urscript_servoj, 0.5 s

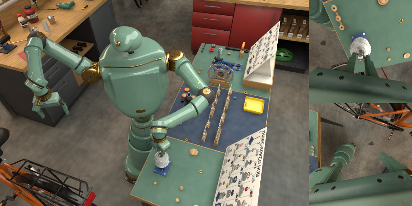R joints 18 138 -9 116 163 -93 39, 306 -420 1269, 0 0 -100, 0 -100 0, 110. L joints 90 24 -94 94 117 -102 42, 465 80 1027, 0 0 -100, 86 50 0, 25. Torso joints 409. Base. Camera 1147 38 2143, -68 4 -73, 13 99 -8
servoj([0.3079, 2.4022, -0.1634, 2.0307, 2.8517, -1.6242, 0.6795]) # right
rq_move(0) # right
servoj([1.5704, 0.4149, -1.6438, 1.6406, 2.0501, -1.7750, 0.7374]) # left
rq_move(197) # left
set_torso([0.409])
set_base([0.000, 0.000, 0.0000])

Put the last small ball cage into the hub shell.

servoj([1.5096, 0.4106, -1.6537, 1.6215, 1.9752, -1.7331, 0.7101]) # left
rq_move(215) # left
set_base([0.000, 0.000, 0.0002])
